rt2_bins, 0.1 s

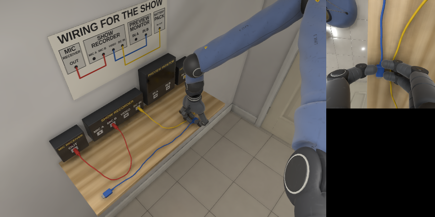R 382 -691 9, -7 -10 -99, 87 -49 -1, 10, tips 0 -19 158, 15 11 160, -15 17 160. Base. Camera 351 42 850, 17 -67 -72, -97 -25 0

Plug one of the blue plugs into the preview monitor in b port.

0 128 128 129 128 128 128 255 128 128 128 128 127 128 128 128 128 128 128 128
